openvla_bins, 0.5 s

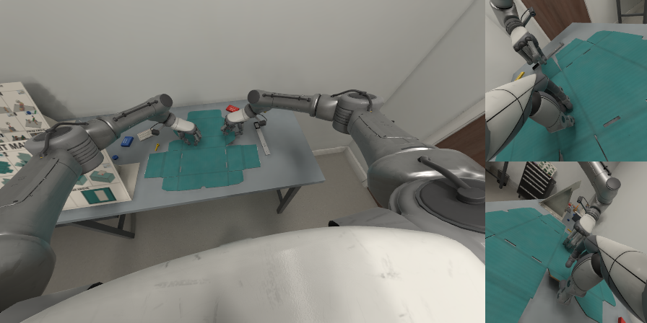R -57 -136 829, -22 53 82, -97 -4 -23, 17, tips 16 26 122, 18 72 123, 7 47 80, -11 43 71. L -260 -97 846, -1 54 84, -99 8 -7, 16, tips 16 -35 135, 25 -66 136, 6 -67 135, -11 -67 131. Base. Head -13 58. Camera 682, 0 -53 -85

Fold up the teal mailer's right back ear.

91 127 119 127 130 127 11 128 127 129 128 128 128 128 128 128 128 128 128 128 128 128 128 128 128 54 128 127 127 128 129 127 128 128 128 128 128 128 128 128 128 128 128
